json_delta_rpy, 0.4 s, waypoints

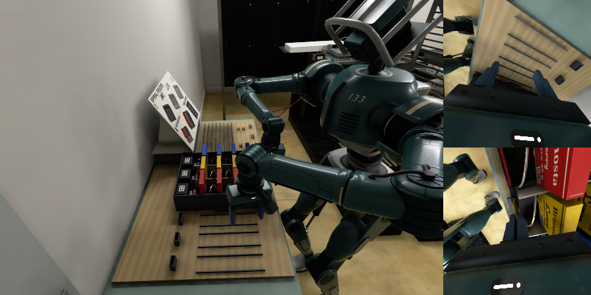R 332 -70 81, 5 -5 -100, 97 -21 6, 3. L 497 186 148, 3 -6 -100, 100 4 3, 72. Base. Camera 640 605 678, -16 -82 -55, -97 22 -5

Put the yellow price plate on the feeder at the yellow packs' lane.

{"right": {"position": {"x": 0.4, "y": -2.3, "z": -9.9}, "rotation": {"roll": 2.2, "pitch": -0.5, "yaw": 0.0}, "grip": 0.00}, "left": {"position": {"x": 0.1, "y": 0.3, "z": -0.1}, "rotation": {"roll": -0.9, "pitch": -0.3, "yaw": -0.2}, "grip": 0.65}, "base": {"forward": 0.0, "left": 0.1, "turn_left": 0.0}}
